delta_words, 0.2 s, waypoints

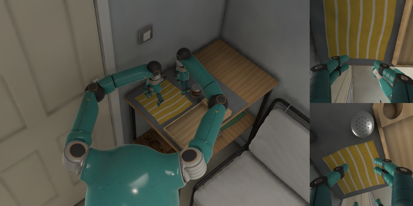R 147 1492 1278, 0 100 -1, 37 -1 -93, 59, tips 0 -38 145, 12 37 146, -12 37 146. L 4 1507 1206, 0 100 0, 63 0 -78, 59, tips 0 39 145, 12 -37 146, -12 -37 146. Base. Camera 1604, 0 79 62, 100 -1 0

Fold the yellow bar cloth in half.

R left 7 down 1 away 16 ccw 8 open 1t500500500i500501500m500501500 L left 1 down 4 away 2 tipaway 0 open 1t500500500i500500500m500500500
